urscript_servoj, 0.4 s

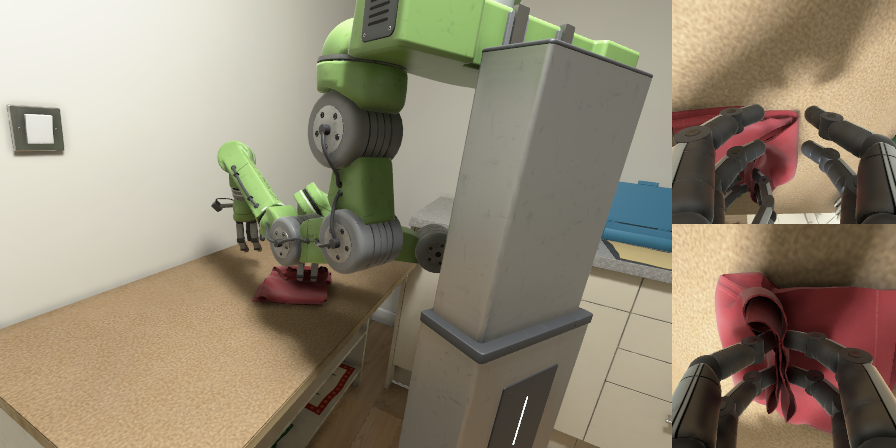R joints -53 -12 61 61 107 133 25, 418 89 46, 35 -19 -92, -81 43 -40, 1, tips 18 -11 144, 18 6 143, -18 7 143, -18 -10 144. L joints 11 -14 74 60 140 144 -90, 524 212 115, 18 -26 -95, 85 -45 28, 35, tips 18 25 146, 18 -25 147, -18 -25 146, -18 25 147. Torso joints 667. Base. Camera -399 508 466, 82 -50 -28, -49 -87 10
servoj([-0.9311, -0.2032, 1.0584, 1.0698, 1.8655, 2.3226, 0.4321]) # right
rq_move(254) # right
set_thumb([0.018, -0.011, 0.144]) # right
set_index([0.018, 0.006, 0.143]) # right
set_middle([-0.018, 0.007, 0.143]) # right
set_ring([-0.018, -0.010, 0.144]) # right
servoj([0.1923, -0.2438, 1.2839, 1.0467, 2.4504, 2.5204, -1.5626]) # left
rq_move(185) # left
set_thumb([0.018, 0.025, 0.146]) # left
set_index([0.018, -0.025, 0.147]) # left
set_middle([-0.018, -0.025, 0.146]) # left
set_ring([-0.018, 0.025, 0.147]) # left
set_torso([0.667])
set_base([0.000, 0.000, 0.0000])

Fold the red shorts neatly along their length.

servoj([-0.9469, -0.2059, 1.0255, 1.0836, 1.8682, 2.2879, 0.4751]) # right
rq_move(255) # right
set_thumb([0.019, 0.008, 0.135]) # right
set_index([0.018, -0.019, 0.128]) # right
set_middle([-0.018, -0.019, 0.128]) # right
set_ring([-0.018, 0.019, 0.128]) # right
